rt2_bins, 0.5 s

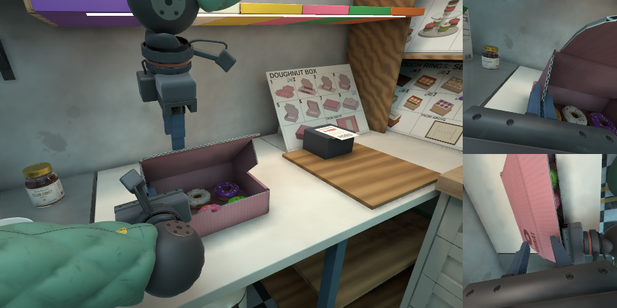R 735 40 216, 30 -3 -95, -95 10 -30, 40. L 781 100 99, 99 -9 -8, -9 -100 1, 2. Base. Camera 335 164 354, 78 -47 -40, -53 -85 -4

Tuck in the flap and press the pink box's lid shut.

0 126 129 118 128 128 128 160 128 128 128 128 128 128 255 128 128 128
